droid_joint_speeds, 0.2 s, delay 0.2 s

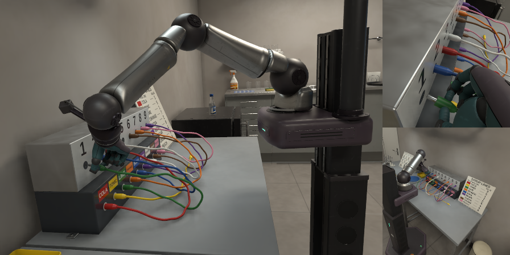R joints -18 65 36 65 108 -91 -6, 618 221 157, 43 -8 -90, -19 -98 0, 3, tips 19 34 106, 19 58 108, 7 45 62, -10 43 56, -22 42 51. Torso joints 806. Base. Camera 313 925 416, 7 -97 -21, -100 -6 -7

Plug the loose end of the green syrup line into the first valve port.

[-0.01, 0.03, -0.01, -0.08, -0.02, 0.00, -0.07, 1.00, 0.000, 0.000, 0.000, 0.000, 0.000, 0.000, 0.000, 0.000, 0.000, 0.000, 0.000, 0.000, 0.000, 0.000, 0.000, 0.000, 0.000, 0.000, 0.00]
